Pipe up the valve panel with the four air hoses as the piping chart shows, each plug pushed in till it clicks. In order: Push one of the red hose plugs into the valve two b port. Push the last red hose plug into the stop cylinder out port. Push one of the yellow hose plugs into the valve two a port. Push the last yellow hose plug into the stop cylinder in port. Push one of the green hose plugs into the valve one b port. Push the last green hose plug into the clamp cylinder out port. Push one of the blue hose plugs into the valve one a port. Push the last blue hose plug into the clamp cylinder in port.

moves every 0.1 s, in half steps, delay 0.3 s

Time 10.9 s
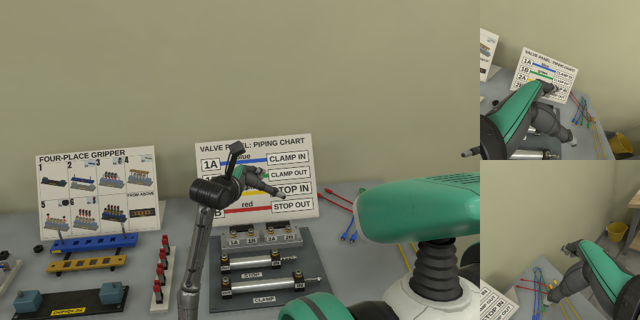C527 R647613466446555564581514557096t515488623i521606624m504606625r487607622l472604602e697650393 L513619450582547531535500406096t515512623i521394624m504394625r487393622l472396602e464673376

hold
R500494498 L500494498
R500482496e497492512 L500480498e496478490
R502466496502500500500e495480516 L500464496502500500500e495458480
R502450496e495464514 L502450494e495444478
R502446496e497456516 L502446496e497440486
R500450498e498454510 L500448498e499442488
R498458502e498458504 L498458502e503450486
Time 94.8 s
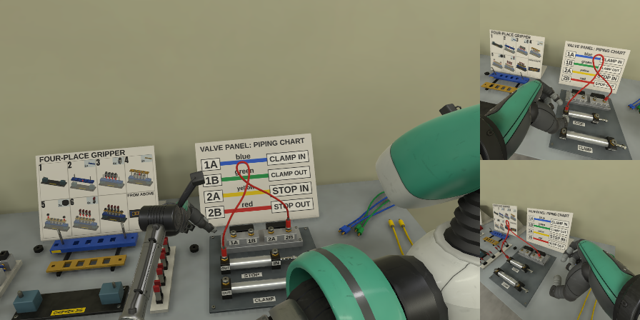C527 R594622463435574485477500597019t517523606i517570608m507544574r490540566l479539559e664657412 L475634434555576534553500415015t515474625i515432626m507456574r490460566l479461559e457630317

L510460451
L507476467498502499500
L503488484
hold
hold
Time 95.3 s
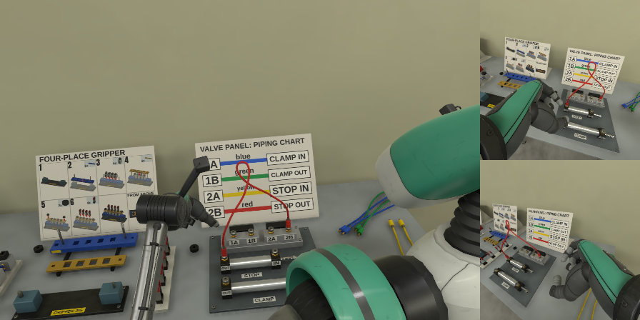C527 R594622463435574485477500597019t517523606i517570608m507544574r490540566l479539559e664657412 L478621420554576536555500417015t515474625i515432626m507456574r490460566l479461559e461637315

L500500500500500500500
L501500498
hold
Rt499502500i500498500
R494502500502496501500t500505500i501495500
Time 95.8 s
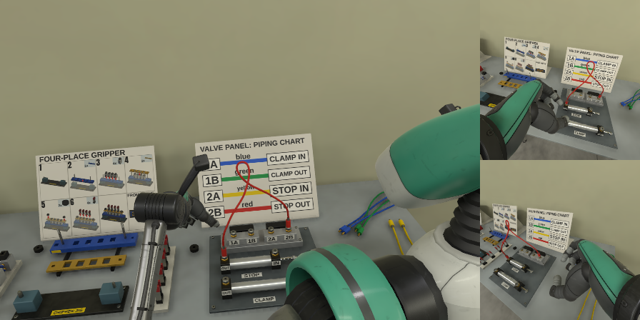C527 R594622463435574485477500597019t517523606i517570608m507544574r490540566l479539559e664657412 L478620419554577535555500416015t515474625i515432626m507456574r490460566l479461559e461637315

R484508497502492501500
R470516496504486499500i501495500
R454524497509478499500t500502500i500497500
R441532499511470499500
R433538498513466500500t500499500
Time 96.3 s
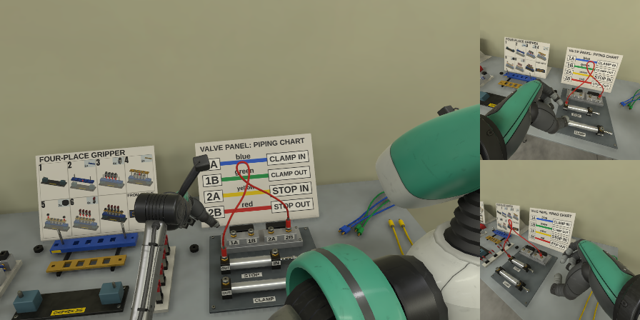C527 R591624463436575482472498596011t517528606i518565608m507544574r490540566l479539559e663658412 L478620419554577535555500416015t515474625i515432626m507456574r490460566l479461559e461637315

R429542497515464501500t500501499i500497499m500500499
R428544494515462501500t500502500i500499500m499500500
R427544492513462500500t500502499i500498499
R424542493513464500500t501501500i500502500m500500501
R424542493515464501500
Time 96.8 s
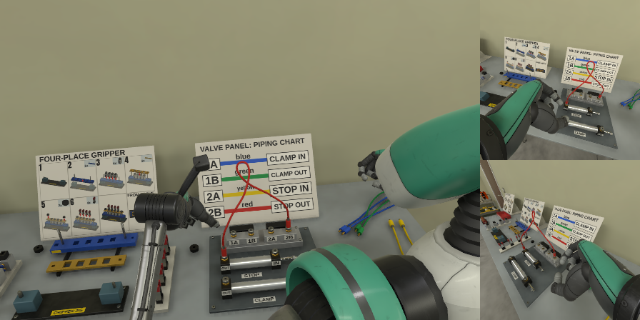C527 R574634462443578472444488582008t517530606i518562607m506543574r490540566l479539559e657661413 L478620419554577535555500416015t515474625i515432626m507456574r490460566l479461559e461637315

R425542489515462501500t500500501
R435544486515462501500
R449544483515464501500
R472550476513464500500
R494554468513464500500
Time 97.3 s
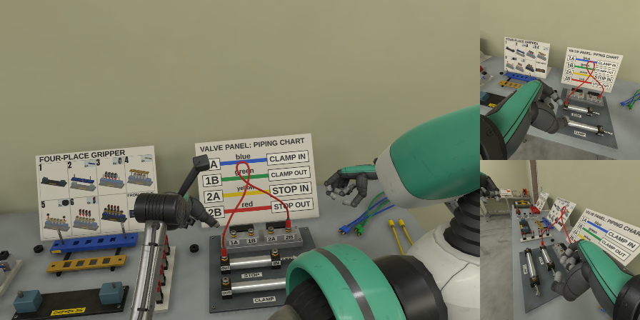C527 R555646459455582464420480556008t518531606i518564607m506543575r490540566l479539559e646662417 L478620419554577535555500416015t515474625i515432626m507456574r490460566l479461559e461637315

R511560461513464500500e505516479
R519562458513462500500
R524562455513462500500
R526560454513462498500
R526560454513464498500
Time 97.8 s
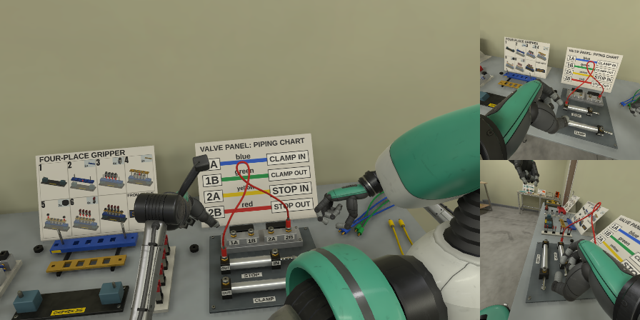C527 R554661450468586461406476524008t517531607i518564607m506543575r490540566l479539559e645665414 L478620419554577535555500416015t515474625i515432626m507456574r490460566l479461559e461637315

R524560453513464498500
R524562453513462500500
R526564454513462500500
R527562452513462500500
R529558453513462498500
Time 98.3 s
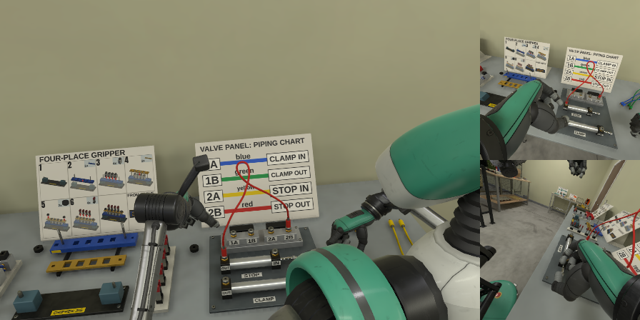C527 R561677438481591464404476488008t517531607i518564607m506543575r490540566l479539559e650667408 L478620419554577535555500416015t515474625i515432626m507456574r490460566l479461559e461637315

R538548464513462498500
R548534478513464498500
R558520497513464500500
R569510509513462500500
R575502517513462498500
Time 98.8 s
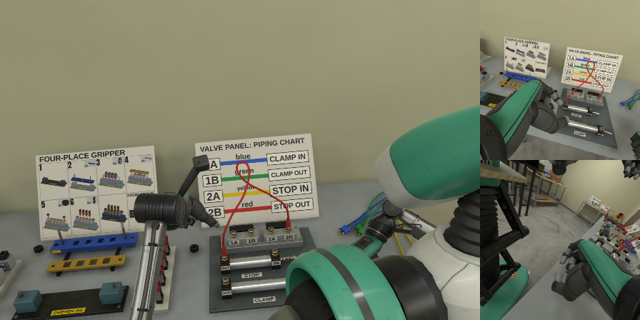C527 R569690428492595470412479457008t517531607i518564607m506543575r490540566l479539559e654667405 L478620419554577535555500416015t515474625i515432626m507456574r490460566l479461559e461637315

R576498518513462498500
R578496518511462498500e544454526
R580494519511462498500e555438531
R581492521513464498500e554432529
R580494521513464498500e547440518
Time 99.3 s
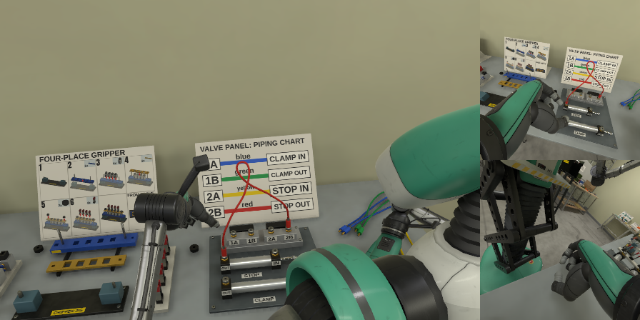C527 R590692432502598482435488425008t517531607i518564607m506543575r490540566l479539559e665659409 L478620419554577535555500416015t515474625i515432626m507456574r490460566l479461559e461637315

R576500519511466498500e540444512
R568506517511468499500e535450508
R554514514509474499500
R537522510504482499500
R521522507503492499500
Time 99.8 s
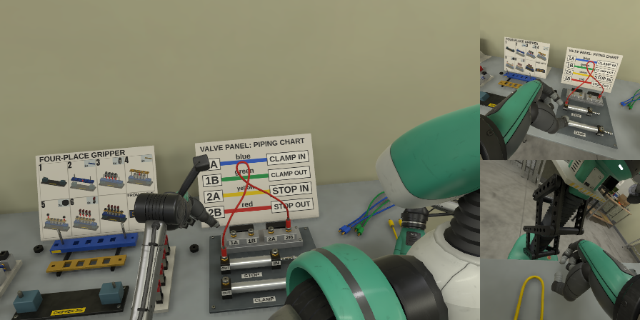C527 R609692437507600494459497409008t517531607i518564607m506543575r490540566l479539559e675646413 L478620419554577535555500416015t515474625i515432626m507456574r490460566l479461559e461637315

R508518503
R502512501
hold
hold
hold
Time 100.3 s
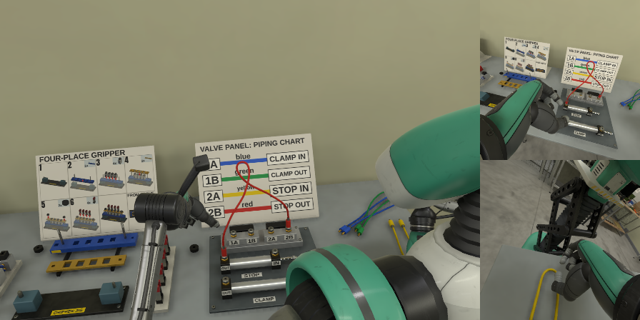C527 R616697439507600498469501405008t517531607i518564607m506543575r490540566l479539559e679642412 L478620419554577535555500416015t515474625i515432626m507456574r490460566l479461559e461637315

R500504500
R501510498
R501520498
R501526498
R499528497
R499526497
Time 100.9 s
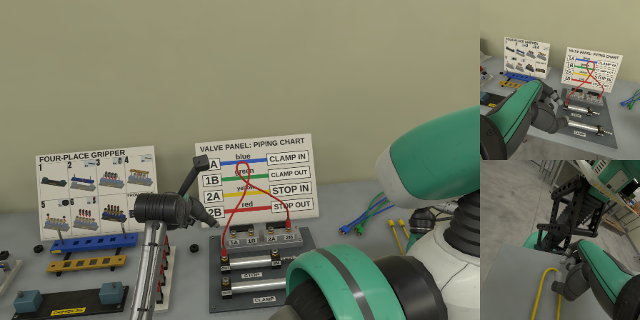C527 R616699439507600499469501405008t517531607i518564607m506543575r490540566l479539559e679642412 L478620419554577535555500416015t515474625i515432626m507456574r490460566l479461559e461637315

R500518500
R500510500
hold
hold
Rt500502500i500498501
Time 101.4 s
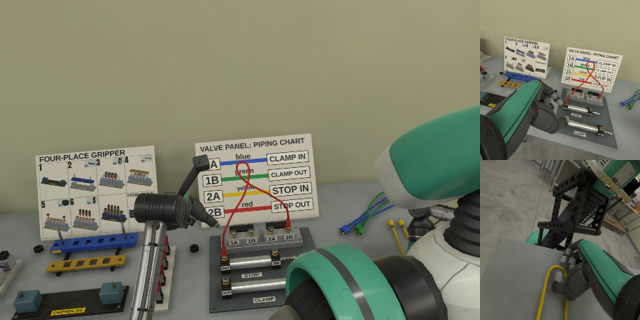C527 R616705439507600498469501405008t518531606i518564607m506543575r490540566l479539559e678645411 L478620419554577535555500416015t515474625i515432626m507456574r490460566l479461559e461637315

Rt500505500i500496501
hold
Ri500496500
Ri500496500
Ri500496500
Rt500501500i500496501
Rt500502500i500496501
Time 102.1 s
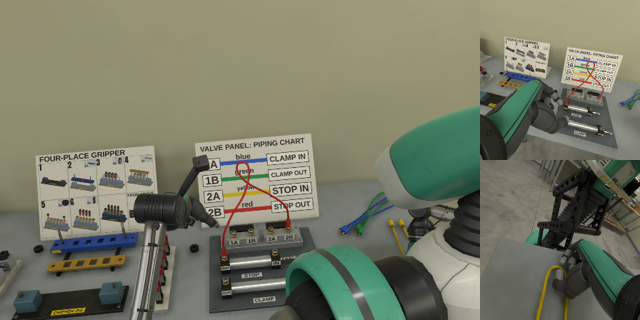C527 R616705438507600498469501405001t518536606i518559607m506543575r490540566l479539559e678645411 L478620419554577535555500416015t515474625i515432626m507456574r490460566l479461559e461637315

Rt500503501i500496501
Ri501496500
Rt500504500i501496500
Ri501495500
Rt500501499i500498499
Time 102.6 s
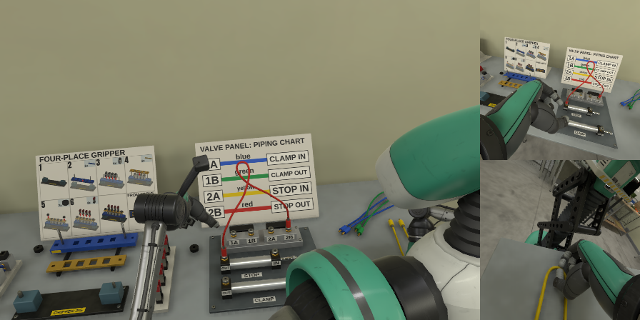C527 R616705438507600498469501405000t518537606i519555607m506543574r490540566l479539559e678645411 L478620419554577535555500416015t515474625i515432626m507456574r490460566l479461559e461637315

Rt500505497i500495497m500500498r500500498l500500499
Rt501508495i501492495m500500497r500500497l500500497
Rm500500497l501500497
R502500501m500500497r500500497
R502492501m500500497r500500497l501501498
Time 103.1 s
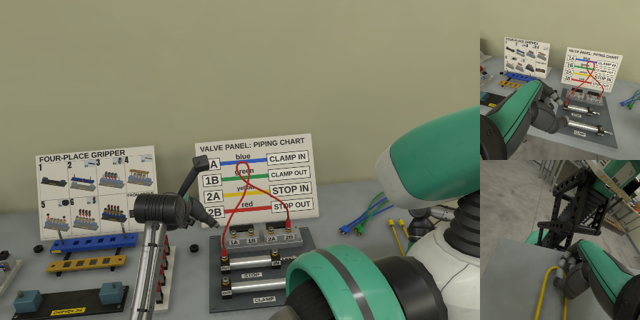C527 R616705438507600498469501405000t518538606i519554608m507544573r490540564l479539558e678645411 L478620419554577535555500416015t515474625i515432626m507456574r490460566l479461559e461637315

R501482503m500500497l500500498
R500472506m500500497r500500497l500500498
R500460513m500500497l500500498
R501448517m500500497r500501497l500501498
R500434519m500500497l500501498e502474520
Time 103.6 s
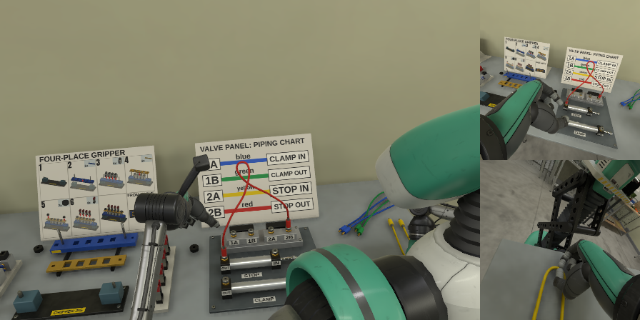C527 R616701439507600498469501405000t518538606i519553608m507544568r490540560l479540554e678644412 L478620419554577535555500416015t515474625i515432626m507456574r490460566l479461559e461637315

R499424521m500500497e502464524
R500420523m500501498r499501499l500501499e502460526
R500422523l500501499e500456525
R500434519m500501499r500501499e501460522
R501448515r500501499e499472516
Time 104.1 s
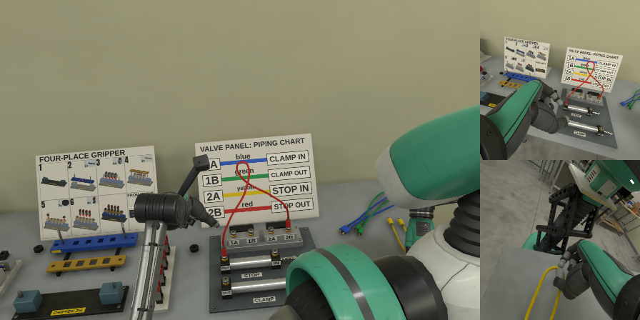C527 R616684444507600499469501405000t518538606i519553608m507544564r490541557l478541552e679636417 L478620419554577535555500416015t515474625i515432626m507456574r490460566l479461559e461637315

R501472509
R501488504r500501499
R500498500
hold
hold
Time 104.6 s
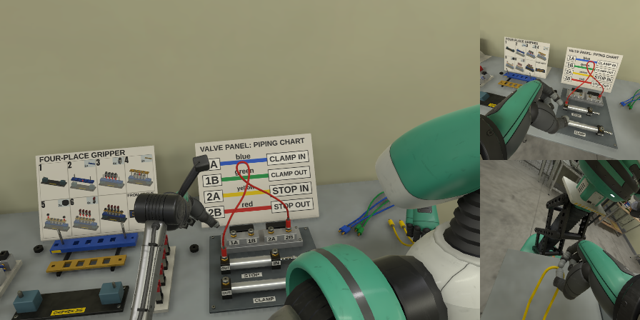C527 R616673448507600498469501405000t518538606i519553608m507545563r490543556l478542551e679630420 L478620419554577535555500416015t515474625i515432626m507456574r490460566l479461559e461637315

hold
hold
hold
hold
hold
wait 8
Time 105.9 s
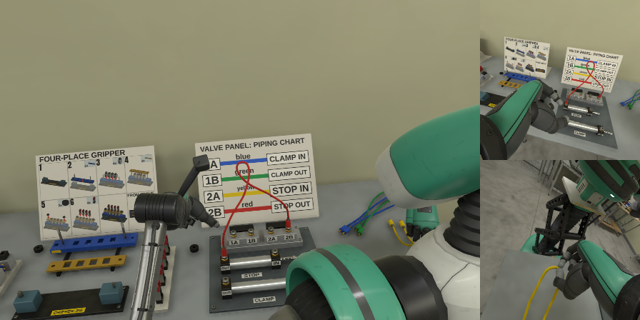C527 R616673448507600498469501405000t518538606i519553608m507545563r490543556l478542551e679630420 L478620419554577535555500416015t515474625i515432626m507456574r490460566l479461559e461637315

hold
hold
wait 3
R499498502
R497496501497502501500
R495494502496506501500
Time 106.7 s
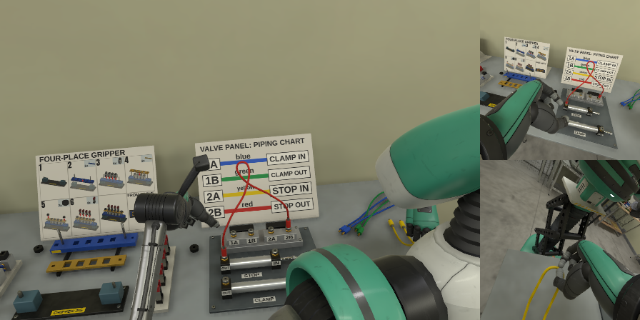C527 R616673448507600498469501405000t518538606i519553608m507545563r490543556l478542551e679630420 L478620419554577535555500416015t515474625i515432626m507456574r490460566l479461559e461637315

R494494504496510501500
R491490508495512502500
R487486508493516502500
R484482509491520501500
R482482511489524502500
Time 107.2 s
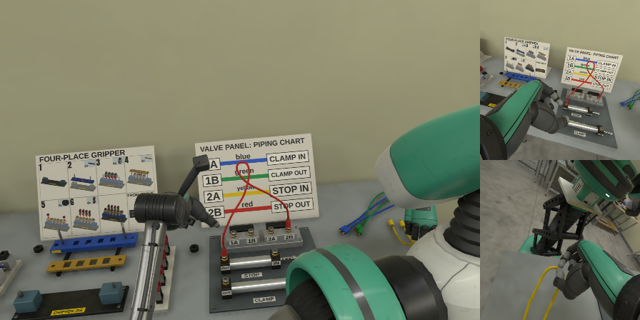C527 R615672448507600496466498406000t518538606i519553608m507545563r490543556l478542551e678631421 L478620419554577535555500416015t515474625i515432626m507456574r490460566l479461559e461637315

R477480511486526504500
R475478512484530503500
R474476514484532503500
R473476516484534505500
R473476516484534505500
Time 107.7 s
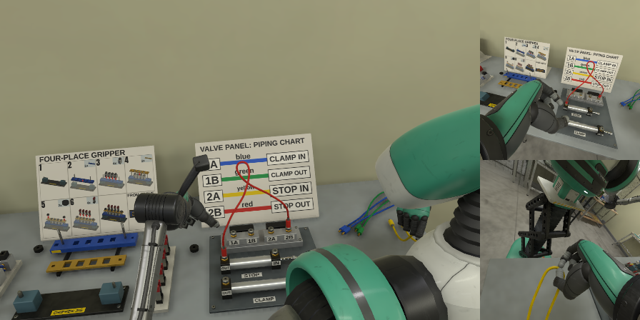C527 R611668450503599486449489415000t518538606i519553608m507545563r490543556l478542551e676632422 L478620419554577535555500416015t515474625i515432626m507456574r490460566l479461559e461637315

R473476516484534505500
R473474516484534505500
R474474514482536502500
R474474514482536502500
R474474514484534505500e508494496
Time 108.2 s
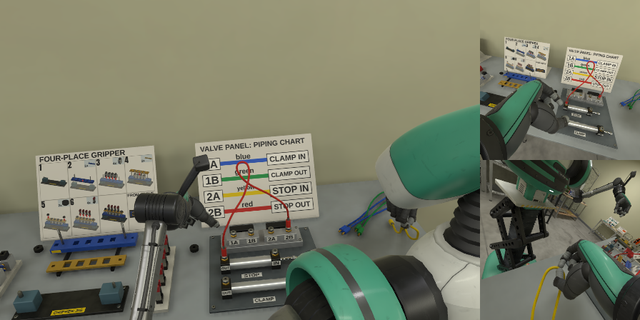C527 R602660454491595470425474439000t518538606i519554608m507545563r490543556l478542551e674633423 L478620419554577535555500416015t515474625i515432626m507456574r490460566l479461559e461637315

R472474514484534505500e510492495
R472474514484536505500
R474474514484534505500
R474472514484534505500
R474474514484534503500
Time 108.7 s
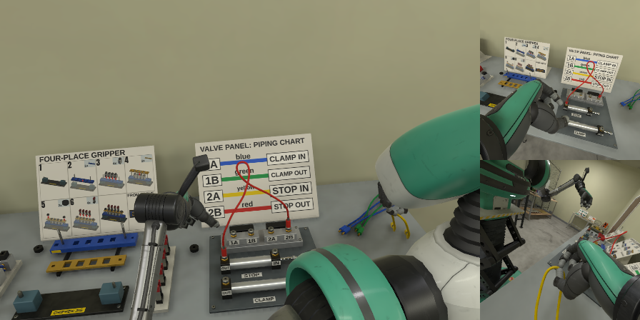C527 R595654458479590461412465467000t518538606i519554608m507545563r490543556l478542551e675632423 L478620419554577535555500416015t515474625i515432626m507456574r490460566l479461559e461637315

R476474515482536502500
R477476513482536504500
R475476512484534505500
R475476512484534505500
R475474512484536505500
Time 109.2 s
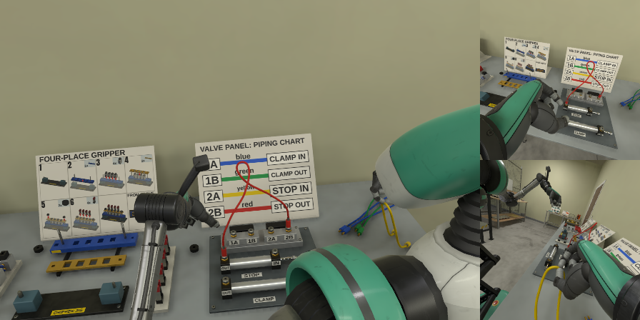C527 R588647462463582457408460502000t518538606i519554608m507545563r490543556l478542551e678631420 L478620419554577535555500416015t515474625i515432626m507456574r490460566l479461559e461637315

R474474514484536505500
R475474512484534505500
R473476512484534503500
R471476509482536502500 L500502500t500499500i500501500
R471474509484536505500e513474494 L502510505500498500500t501494499i501506499
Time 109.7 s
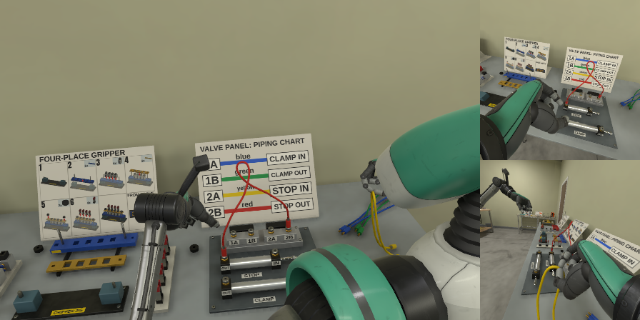C527 R579639466445573459418460540000t517538606i519554608m507545563r490543556l478542551e683628417 L478620419554577535555500416015t515474625i515432626m507456574r490460566l479461559e461637315

R471474509484534505500 L506520513500496500500t500498500i500502500
R473472512484534503500 L511540525500490500500t500494499i500506499
R473474512482536502500 L515560537500486500500t499501500i499499500
R473474512482536504500 L521576549500482500500i500499500
R473474512484534505500 L526580560500478500500
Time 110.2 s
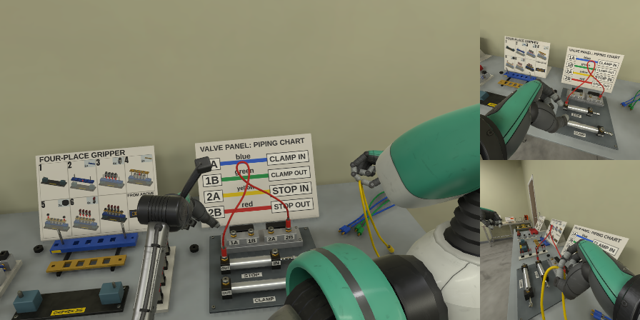C527 R572632469431565468436466569000t517538606i519554608m507545563r490543556l478542551e685623416 L478623421553577536557500418010t515471624i515436625m507456574r490460566l479461559e461638314

R473474510484532503500 L533576558500478500500
R474474508484530503500 L539566553502480501500
R477476507486530504500 L538560549502482501500e482486547
R478478509486530504500 L538558549502482501500e505548565
R475478511486530504500 L546556550502480501500
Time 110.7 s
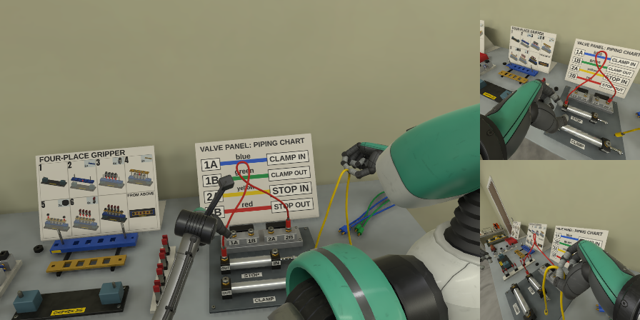C527 R564626473422559481461476589000t517538606i519553608m507545563r490543556l478542551e684619419 L485643435547577544570499428011t515471624i515435625m507456574r490460566l479461559e457631318

R475480511484530503500 L562552548500480500500
R475482511486530504500 L576546543500478500500
R478490509486528504500 L593538532500478500500
R480498508488526504500 L604530523502478501500
R483508507490522503500 L606526517502478501500
